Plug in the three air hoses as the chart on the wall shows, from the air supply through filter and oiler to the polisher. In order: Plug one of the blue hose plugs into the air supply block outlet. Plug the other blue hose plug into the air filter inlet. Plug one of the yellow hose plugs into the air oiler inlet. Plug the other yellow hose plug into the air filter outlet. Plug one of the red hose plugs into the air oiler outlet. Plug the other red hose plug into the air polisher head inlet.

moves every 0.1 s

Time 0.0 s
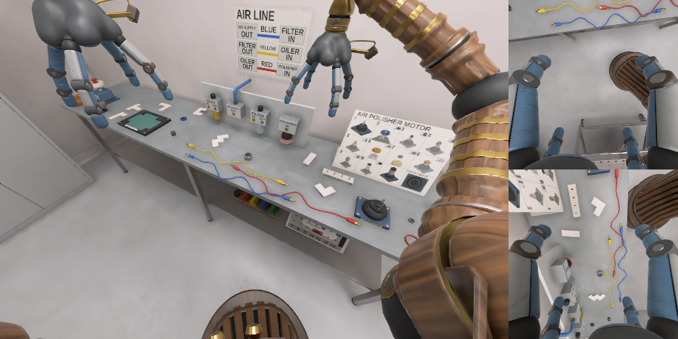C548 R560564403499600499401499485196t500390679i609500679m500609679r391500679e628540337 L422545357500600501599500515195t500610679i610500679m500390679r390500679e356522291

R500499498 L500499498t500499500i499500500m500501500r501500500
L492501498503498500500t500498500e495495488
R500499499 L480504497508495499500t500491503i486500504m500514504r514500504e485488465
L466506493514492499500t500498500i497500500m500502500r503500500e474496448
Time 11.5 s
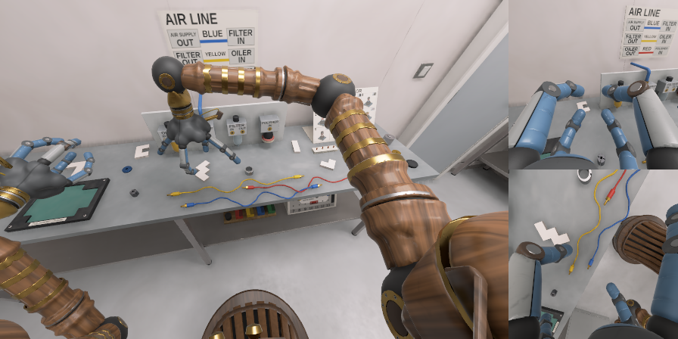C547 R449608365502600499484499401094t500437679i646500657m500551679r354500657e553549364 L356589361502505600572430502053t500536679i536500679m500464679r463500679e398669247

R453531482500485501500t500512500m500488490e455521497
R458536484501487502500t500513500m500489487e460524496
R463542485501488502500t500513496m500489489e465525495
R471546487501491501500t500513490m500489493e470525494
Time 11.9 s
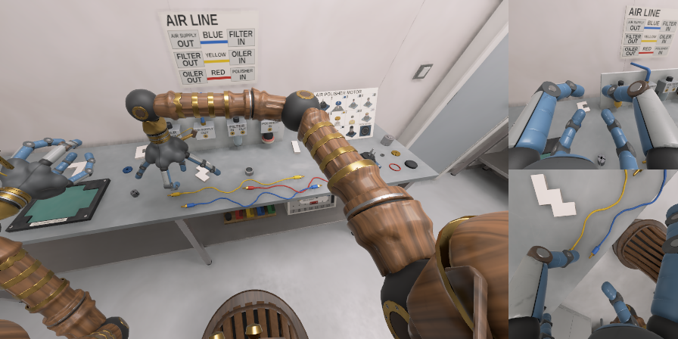C547 R430625358502600499506499400062t500453678i646500657m500535666r354500657e535560362 L356590361502505600572430502053t500536679i536500679m500464679r463500679e399670247

R479548489501494501500t500511487m500496497e478528495
R488544493501497502500t500511488m500497499e488526497
R495537495500499502500t500511493m500497500e493522498
R499528497500500501500m500497500e496518498
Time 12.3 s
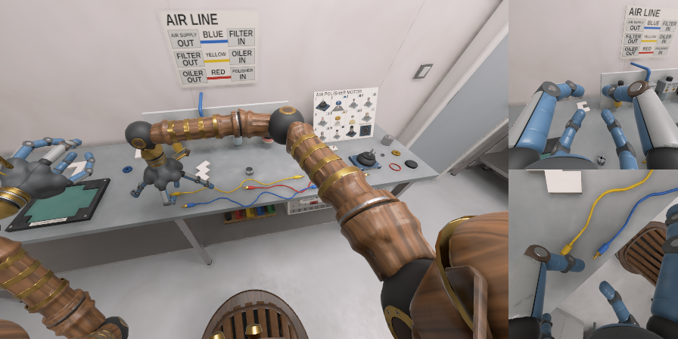C547 R423644354502600499512499401041t500468664i646500657m500529663r354500657e528569360 L356590361502505600572430502053t500536679i536500679m500464679r463500679e398669247

R500518498t500503501i499500501m500495497r501500501e498511499 Le500500501
R501510498t500501499i496500504m500487492r504500504
Rt500496499i501500500m500500501r499500500
Rt500499499i501500499m500503503r499500499
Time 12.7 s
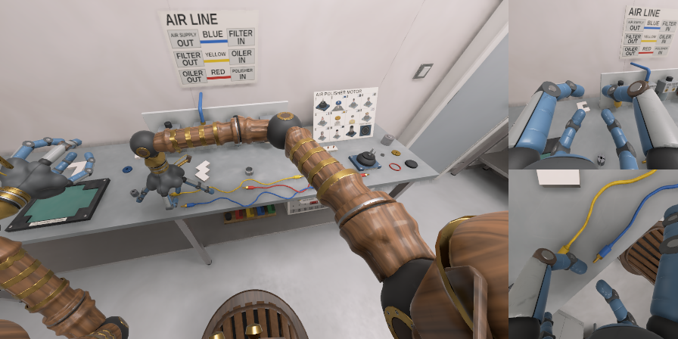C547 R422650354501600499512499401029t500471663i644500659m500520659r356500659e527572360 L356589361502505600572430502053t500536679i536500679m500464679r463500679e398669247

Rt500502500
Rm500503501
hold
R502498499 L502498499
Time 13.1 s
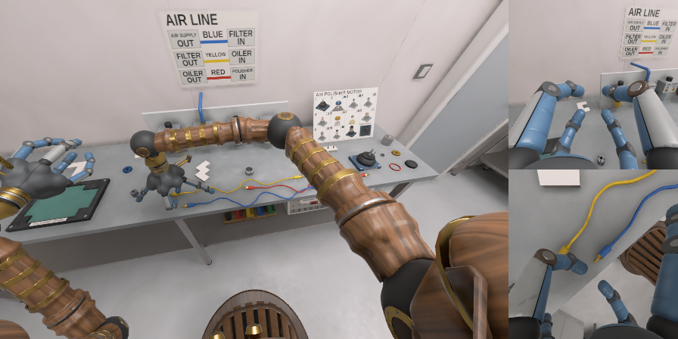C547 R422650354501600499512499401034t500473663i646500657m500526663r354500657e527572360 L356589361502505600572430502053t500536679i536500679m500464679r463500679e398670247

R503498499 L503498498
hold
hold
L501498499
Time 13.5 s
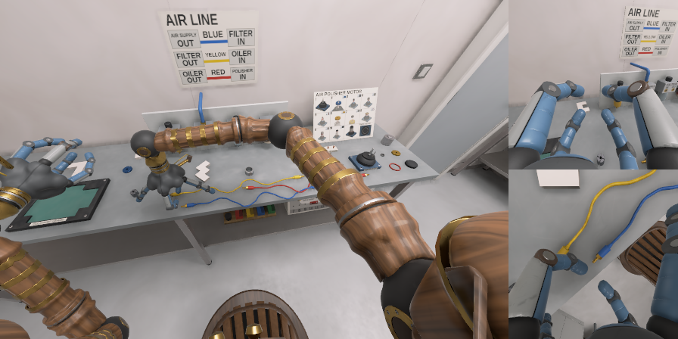C547 R423649354501600499512499401034t500473663i646500657m500527663r354500657e528572360 L357589360502505600572430502053t500536679i536500679m500464679r463500679e398670247

hold
R503503499500499500500
R507512499500498500500
R511521499500497500500
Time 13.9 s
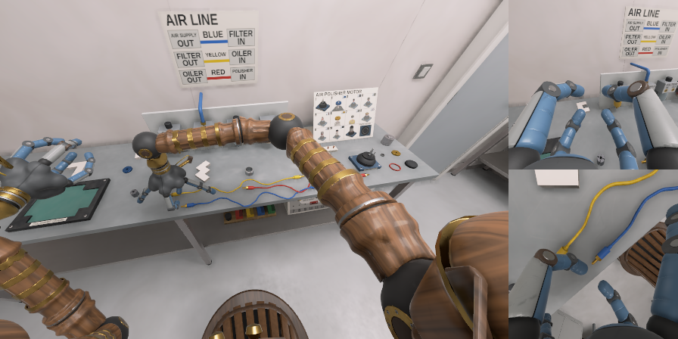C547 R424652354501600499514499401034t500473663i646500657m500527663r354500657e529574361 L357589360502505600572430502053t500536679i536500679m500464679r463500679e398669247

R513526498500497500500
R511527497500498500500e508513501
R507523498 L501499499
R504517499500499500500t500505500m500495500
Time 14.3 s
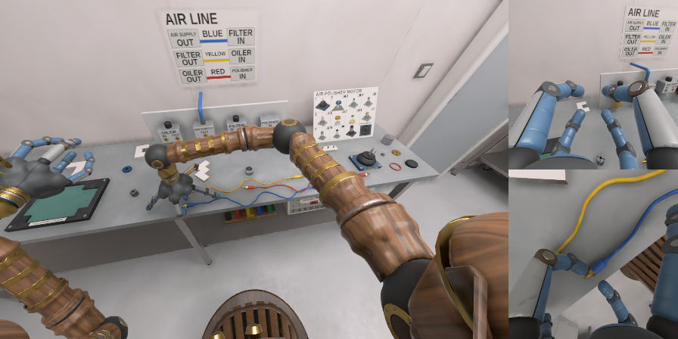C547 R428663353501600499517499401034t500473663i646500657m500527663r354500657e532579361 L357588360502505600572430502053t500536679i536500679m500464679r463500679e397669247

R501508499
R501503500t500505500m500495500
R501501500t500505500m500495500
R501501499t500505500m500495500
